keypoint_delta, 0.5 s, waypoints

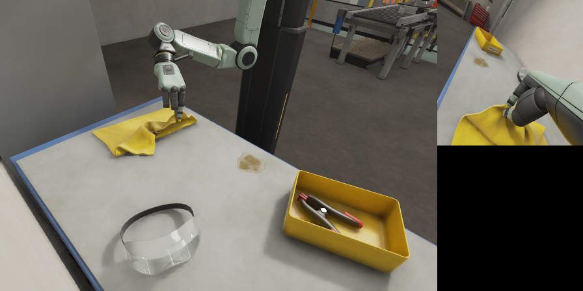R -116 444 701, 4 98 -20, 31 -21 -93, 0, tips 19 44 149, 23 63 151, 8 54 75, -14 52 67. Camera 525, 3 64 77, 100 -5 0

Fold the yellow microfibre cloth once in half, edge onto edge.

R471484582505495470502490470t505536484i507465481m500500500r500500500
